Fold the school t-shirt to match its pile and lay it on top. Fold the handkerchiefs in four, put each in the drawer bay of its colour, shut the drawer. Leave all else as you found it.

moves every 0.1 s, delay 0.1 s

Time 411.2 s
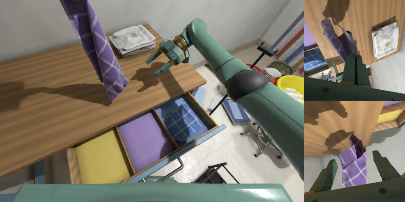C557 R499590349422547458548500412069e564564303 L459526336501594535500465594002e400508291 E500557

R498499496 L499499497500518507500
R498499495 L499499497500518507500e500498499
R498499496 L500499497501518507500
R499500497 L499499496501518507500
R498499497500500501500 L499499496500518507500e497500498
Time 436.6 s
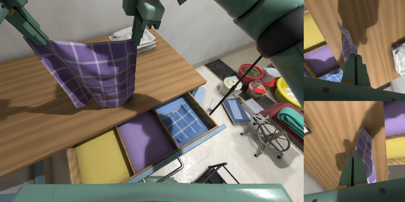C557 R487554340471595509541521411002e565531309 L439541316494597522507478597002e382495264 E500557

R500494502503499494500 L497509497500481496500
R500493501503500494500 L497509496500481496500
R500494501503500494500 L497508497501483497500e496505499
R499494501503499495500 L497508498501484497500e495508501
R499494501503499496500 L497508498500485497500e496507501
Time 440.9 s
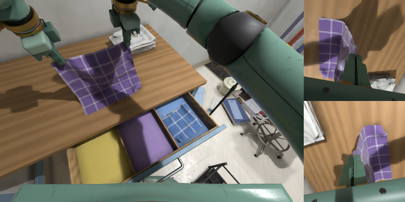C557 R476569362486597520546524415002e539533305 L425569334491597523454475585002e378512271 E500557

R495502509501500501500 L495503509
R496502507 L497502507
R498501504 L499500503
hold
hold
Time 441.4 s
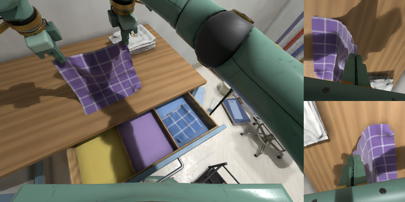C557 R474571366485597520546525415002e532532303 L423570338491597524454474585002e378513272 E500557

hold
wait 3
R499495503502500501500 L498496503502500501500
R497491508505500502500 L495492507504500502500
R495490511506500503500 L493490510506500503500
R494492512506499503500 L493491511507500503500
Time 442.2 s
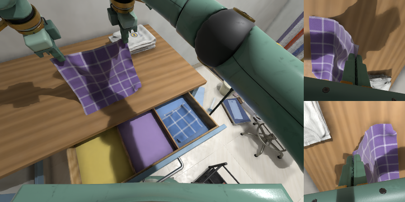C557 R473569367484596523545528415002e532531303 L422569340489596527455472585002e378513272 E500557

R494494513507500504500 L493493512507500503500
R493495514507500504500 L493495513507500504500
R493497514506500503500 L494497513506500504500
R493498512506500503500 L495498511506500503500e501499501
R496498507 L496499506
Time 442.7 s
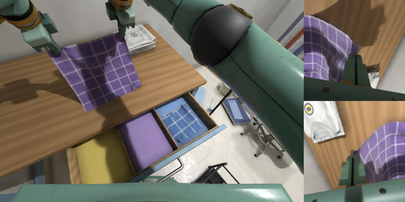C557 R470566374478592533544540419002e528529301 L418566346483591537457459581002e378513272 E500557

R499499503 L499499502
hold
hold
hold
hold
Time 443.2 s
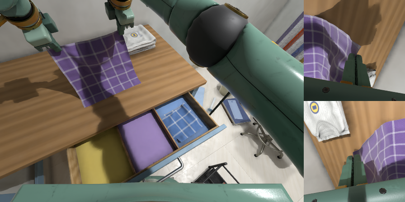C557 R469566376477590536543543421002e527529300 L417566348482590540458456579002e378513272 E500557

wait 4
R500499499
hold
R500500500501500500500 L500500499
R500502502501499501500 L500502500501499501500
R500505503502499501500 L499505500502499501500
R499508505503499501500 L498508500503499501500
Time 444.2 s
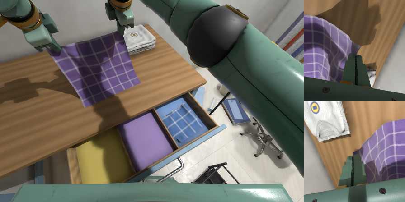C557 R469567377476590537543544421002e527529301 L417566348482590541457456579002e378513272 E500557

R499510505503498502500 L498510500503498502500
R498511506503498502500 L498511501503498502500
R499512506504498502500 L499512502503498502500
R499514505504498502500 L498513501504498502500
R499514505504498503500 L498514501504498502500
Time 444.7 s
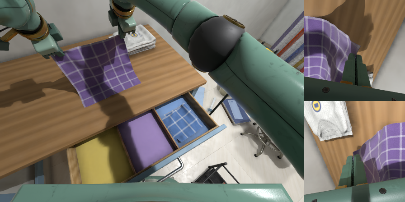C557 R468572380473587541544549425002e530534302 L416572349478587544456451575002e378516273 E500557

R499514503503499503500 L498514501504499502500
R499514502503500502500 L498515502503500502500
R499515501503500501500 L498516502503500502500
R499516501503500501500 L499515502
R500516500 L500515500502500501500
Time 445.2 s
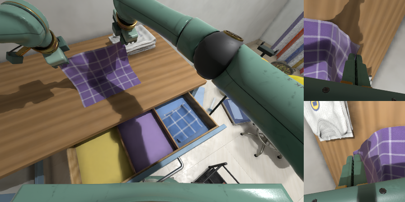C557 R467581382469583546543555429002e534541304 L415580350474583549457444571002e378520274 E500557

R501515497501500501500 L501515499
R502515495 L502514496
R504514493 L504514493
R505514491 L505515491e501503502
R506515490 L506514491e502502503
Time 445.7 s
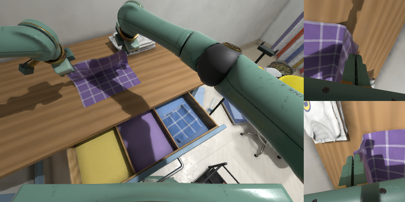C557 R468589380468582547543557430002e539547304 L416589349473582550458443570002e378524275 E500557

R506516489 L506514490
R507515489 L506514490
R507514490 L506514491
R506514491 L506514490
R506515490 L506514489
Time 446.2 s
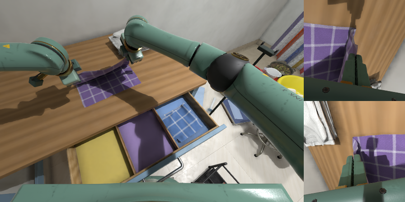C557 R471597375468582547543557430002e547554305 L419597345473582550457443570002e379526277 E500557

R506514489499499500500 L506514489
R506514487 L507515488499500499500
R507514488499500499500 L507514488
R507514489 L507513489
R506513490 L506512491
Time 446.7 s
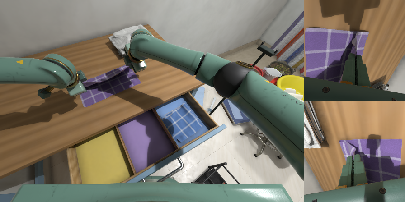C557 R475605369468583546543556429002e553559304 L422605339474583550457444571002e379529278 E500557

R506513490 L505512491499500500500
R506512491499500500500 L505512491
R505509491 L505511491
R504508492499500499500 L505510492499500499500
R503508493e505501500 L504508493
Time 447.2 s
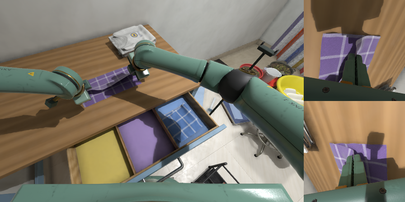C557 R478612365469584545543555429002e558564303 L425611334474583549457444571002e381533280 E500557

R503507495 L503507494
R503505496 L503506495e499509499
R502503496 L502504496e498508498
hold
hold
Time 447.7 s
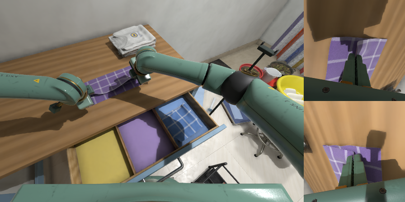C557 R479615362469584545544554428002e560565303 L427615332475584548456446572002e381536281 E500557

hold
hold
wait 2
R503500497 L502500498500501500500
R505500495500501500500 L504500496
R506500493500502500500 L505501494500502500500
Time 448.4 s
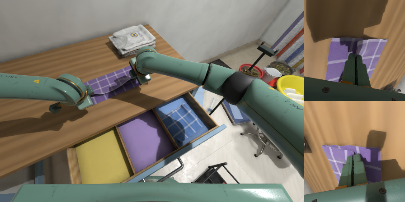C557 R480615361469584545544554428002e561565303 L427615331475584548457446572002e381536280 E500557

R506500492500502499500 L505501493
R506501492500502499500 L504502493501502499500
R505501494 L504501495
R503500496 L503501497500501500500
hold
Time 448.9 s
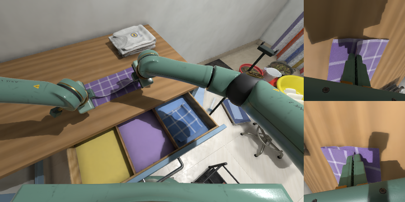C557 R483616358471584546542554427002e564566303 L429616328477584550458445573002e380537280 E500557

L500500499
hold
R500499500 L500498500
R500496502 L499494502
R499491504 L498490504
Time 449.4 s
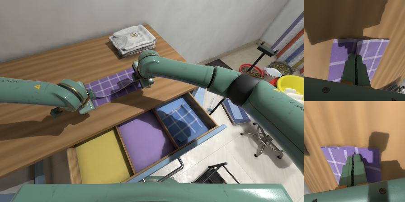C557 R483616358471584546542554427002e565566302 L429616328477584549459446573002e381537281 E500557

R497487506 L497486506
R496484507500501501500 L497483508
R497483508 L497482508
R498483507 L497482508500500501500
R497481506 L497481507
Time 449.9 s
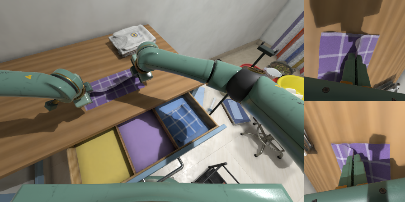C557 R482609361471584546541554426002e563562304 L428609332477584549459446573002e379534279 E500557

R497479506 L497480506
R497479506 L496480505
R497480505 L496481505
R497484503 L497484504
R499489500 L499489502
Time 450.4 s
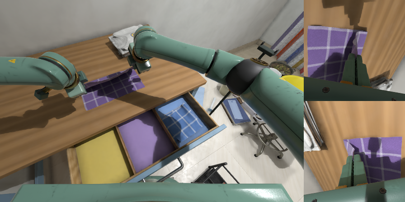C557 R480599364471584546541554426002e560557306 L426599335477584549459446573002e378529277 E500557

R502498495 L502497497
R506504491 L505504492
R507509489 L506509490
R506511489 L505511490
R505514489 L504514491e503504504
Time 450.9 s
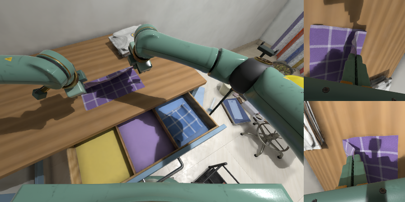C557 R481599362471584546541554426002e563557306 L427598333476584549459445573002e378529277 E500557

R505516490 L505516491e503505505
R506517491 L505517492e503507505
R505516492 L505517492e503509505
R504515492 L504515492e502507504
R504515492 L504514492
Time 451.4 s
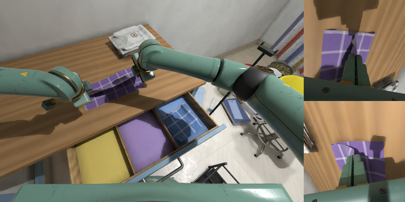C557 R484607357471584546541554426002e567562304 L430607329476584549459445573002e380532279 E500557

R504514492 L505513492
R504513493 L504512492
R503510494 L502510494
R502508495 L502507496
R501504497 L501504497
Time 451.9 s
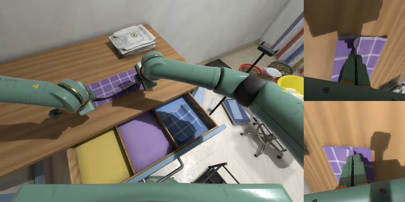C557 R486614353471584546541554426002e570566302 L432614325476584549459445573002e382536281 E500557

hold
hold
hold
R503500498 L504500499
R506500497 L507500497
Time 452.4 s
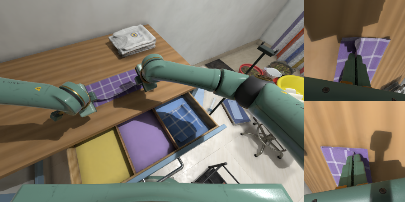C557 R486616353471584546541554426002e570567301 L432615324476584549459445573002e382537282 E500557

R510501495 L510500496
R511501494 L511500495
R512501494 L512501494
R512501494 L512501493
R513501494 L512500494
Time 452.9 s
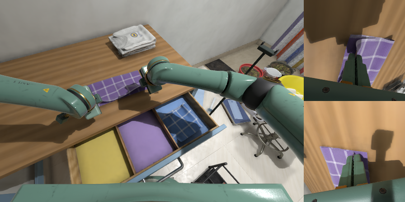C557 R492616350471584546541554426002e575568300 L438616322476584549459445573002e385538286 E500557

R513501494 L512500494
R512501494 L512501494
R511501494 L511501494
R509500495 L510501494
R508500497 L508500495
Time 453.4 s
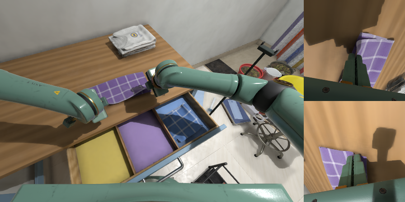C557 R498617347471584546541554426002e582568298 L444616319476584549459445573002e391539290 E500557

hold
L502499499
hold
hold
hold
R499496501500501500500 L497497502500501500500
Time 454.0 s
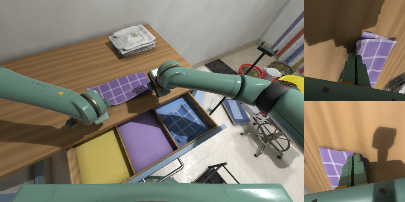C557 R499617347471584546541554426002e584568298 L445616318476584549459445573002e393540292 E500557

R497493504500502500500 L495494505500502500500
R494490506500503500500 L494491508500503500500
R493488507500504500500 L493489510500504500500
R492487509500504500500 L491486511500505500500
R492486510501505500500 L490485511500505500500e487488488
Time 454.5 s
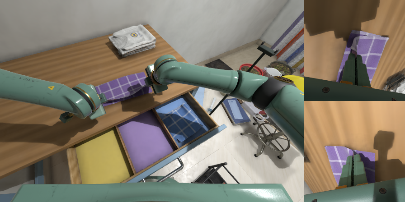C557 R497613349473584547537554424002e581566299 L442612322479584550463446576002e389537289 E500557

R492484510501505500500 L491485512501505500500
R493484510500505500500 L492485512501504500500
R494483509500504500500 L492484512500504500500
R494483508500503500500 L492484513500503500500
R495483509 L493483515
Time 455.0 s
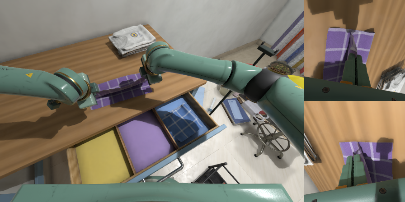C557 R493605355477584549531554422002e575562303 L438604329483584552470446578002e383532282 E500557

R496482511 L493482516
R496481511 L493481516
R496481510 L494481516
R496483509 L495483515
R497485508 L497485513
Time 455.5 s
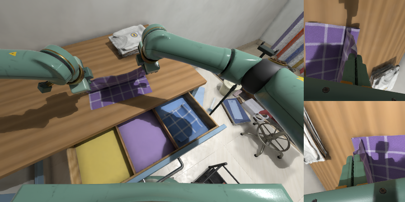C557 R491595360478584549530554421002e570557305 L434595337484584552470445578002e380528280 E500557

R499489506 L498489510
R499493503 L498493506
R500499498 L500499500
R502504493 L502504494
R504510489 L504510489
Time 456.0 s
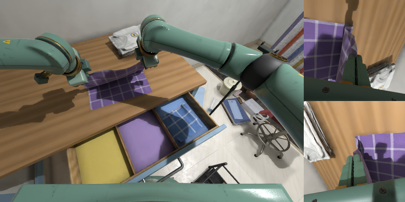C557 R490592362478584549530554421002e569554306 L434591340484584552470445578002e381526279 E500557

R505513487e509505497 L504513488
R505514488 L504514489
R504513489 L504513490
R504515489 L505514490
R504515489 L505515489
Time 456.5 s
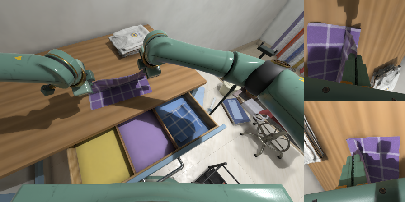C557 R493599356478584549530554421002e573557305 L436599335484584552470445578002e381529280 E500557

R503515489 L503515490
R503514490 L502514490e503506503
R504514490 L503514491e503504504
R504513491 L503513492
R504512491 L503512493
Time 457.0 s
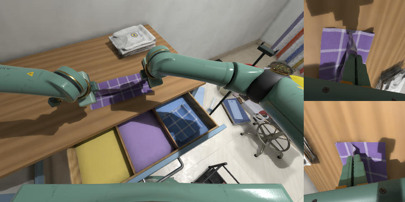C557 R495607351478584549530554421002e576562302 L437607330484584552470445578002e382532282 E500557

R503511492 L503511492
R503510493 L503510492500501500500
R502510494 L503510493
R502509494 L502509494
R502508495 L501508495
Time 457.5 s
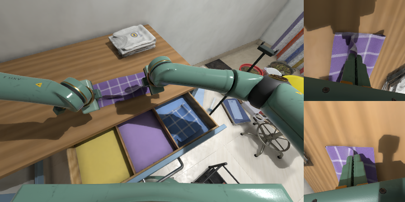C557 R496613347478584549530554421002e578566300 L439612327484584552470445578002e383536283 E500557

R502506496 L501506496
R501504497 L501505497
R500502498
hold
hold
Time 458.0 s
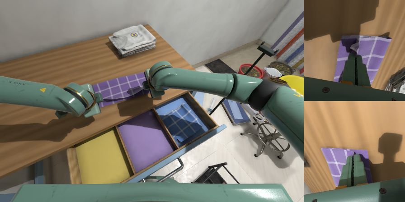C557 R496616346478584549530554421002e579568299 L439615325484584552470445578002e384538284 E500557

hold
R500500500500500500514 L500499500500500500514
hold
hold
R500499499 L500500499
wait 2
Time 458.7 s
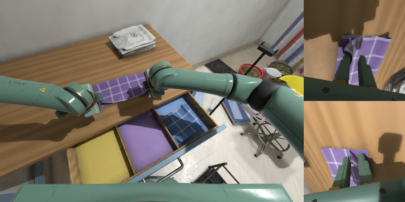C557 R496616346478584549530554421016e579568299 L439615325484584552470446578016e384538284 E500557

hold
R501498498 L500498498
R502497496 L500496495
R503495495 L501494494
R503494495 L502494494
R503492495 L502493494
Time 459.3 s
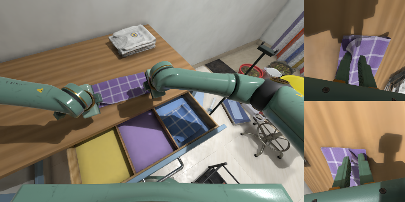C557 R497614344478584549530554421016e580567299 L439614324484584552470445578016e383538283 E500557

R503491494 L503492494
R502490494498502501500 L502491496498501501500
R502489495496504501500 L501490498496504501500
R501487497494507502500 L501489500494506501500
R500487497492509503500 L501488501493507501500
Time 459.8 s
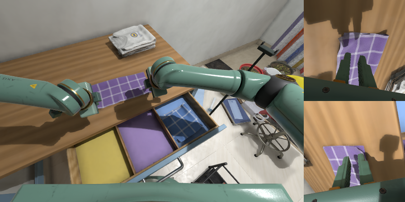C557 R499609342479586547526551418016e581565300 L440609322485586550474448582016e383535283 E500557

R500487497491509503500 L502488502492508501500
R500487498491509503500 L502488503491509502500
R500487498491509503500 L502487504491509502500
R500487498491510503500 L502487505492508502500
R500487497491510503500 L501487506492508501500
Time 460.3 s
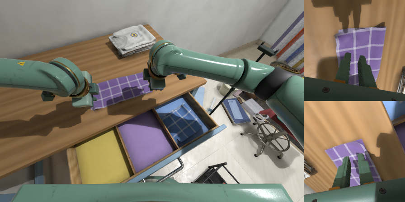C557 R499603341480591536509538408016e580560302 L441603323489592538489461591016e382529282 E500557

R499488498492510503500 L501488506492509501500
R498490499492512501500 L501490506492512500500
R497491499492515500500 L501490507492515499500
R496491499492516499500 L499491508492516498500
R495491499492516499500 L498492510492517498500
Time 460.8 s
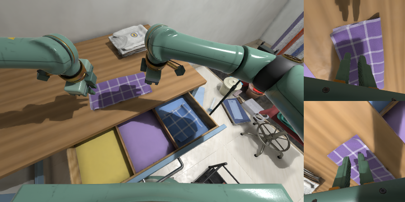C557 R498597340485595526485524404016e576554305 L442597327496597525509475596016e382525281 E500557

R493492499492515500500 L497493511492517498500
R492493500492515500500 L496493511492516498500
R492493500493515499500 L495494511492515498500e504498504
R492494499493514499500 L495494511493515499500e505497505
R492495499494512500500 L496495511494513499500
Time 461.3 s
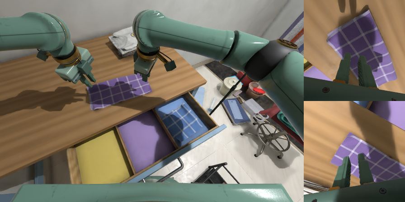C557 R494594340492599515459511409016e567547308 L440594333505599510537489592016e382525281 E500557

R493496501495510500500 L497495510495511499500
R495497501496508499500 L497497508496509499500
R496497500497507500500 L498498506497507499500
L498498503498504499500
hold
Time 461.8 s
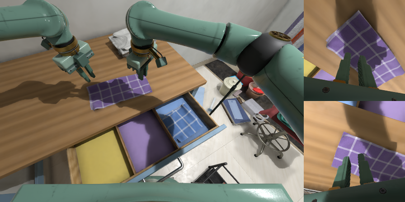C557 R491592340494600508445504417016e561543308 L438593338508600501552495585016e385525284 E500557

R500500499500500500500
L500500499
R499500499500500500520 L501500500500500501520
R496500498499503500500 L503500504500503501500
R492500497499506499500 L507500510499507500500
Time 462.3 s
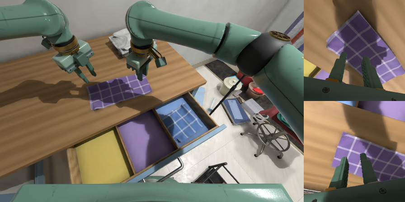C557 R491592340494600508444503417035e561543308 L438592338508600500553496585036e385525285 E500557

R487501496498508499500 L510502515498510499500
R483503496498510499500 L512503518498512499500
R481505495497512499500 L514504520497514499500
R481506495497513499500 L515505521497516499500
R481507495497514499500 L514507520497517499500
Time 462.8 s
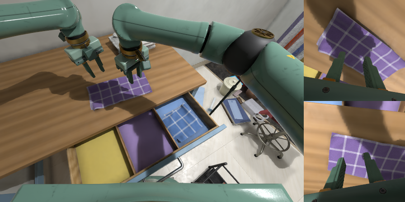C557 R483594338498600504430501429036e552542308 L444594347509599493570499571036e394528293 E500557

R480508495497514500500 L514509518498516499500
R479510495498513500500 L514512516499514499500
R479512495500513500500 L514515515500513500500
R479514495500513500500 L513519514500512500500
R481515495500512500500 L513522513501511500500
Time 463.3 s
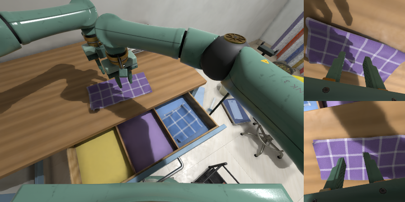C557 R472600336499600501414500448036e539543305 L452601356507599487587500550036e409534301 E500557

R485515496501511500500 L510524509501510500500
R490514498501510500500 L506524505501508501500
R495513500 L503522502501505501500e509510502
R497511501500502501500 L501519500e504507500
R499508501 L500514499
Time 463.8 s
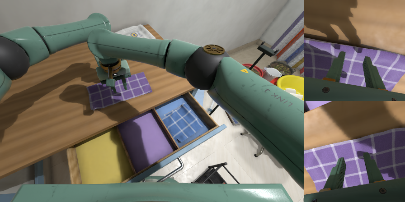C557 R466608335500600501407500463036e530546301 L456613360505599486593500537036e419542305 E500557

R500506500 L500510499
L501505499
hold
hold
R500499499
L500500500
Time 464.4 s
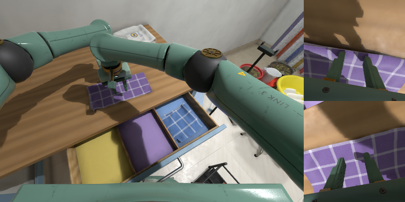C557 R466610335499600501407499463036e530548301 L456617360505599487593500537036e419545305 E500557

L500503500
L500507500
L500508500
L500508499
hold
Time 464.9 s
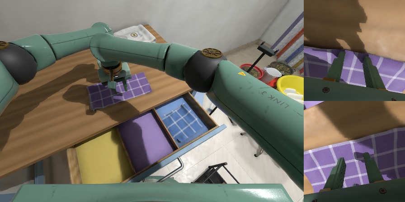C557 R466610335499600501407499463036e530548301 L456620360505599487593500537036e420546305 E500557

L500501499
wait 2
L500501499500500500497
hold
L500501500500500500497
hold
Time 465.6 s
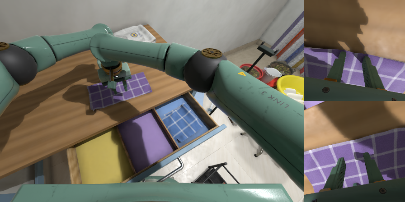C557 R466610335499600501407499463036e530548301 L456620360505599487593500537033e420547305 E500557

L500501499500500500497
hold
L500501499500500500497
hold
L500501499500500500497
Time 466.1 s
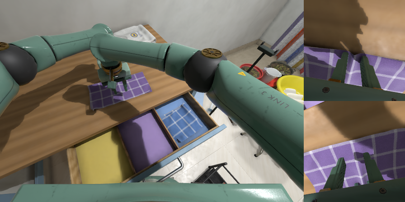C557 R466610335499600501407499463036e530548301 L456620360505599487593500537025e420547305 E500557

hold
L500501500500499500497
hold
L500501499499500500497
hold
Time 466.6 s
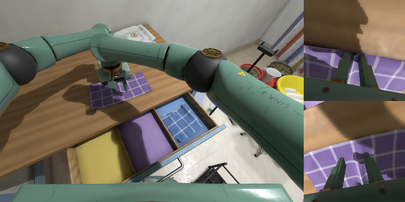C557 R466610335499600501407499463036e530548301 L456620360505599488593500537019e420547305 E500557

L500501499500500500497
hold
L499501499500500500497
hold
L500501500500500500497
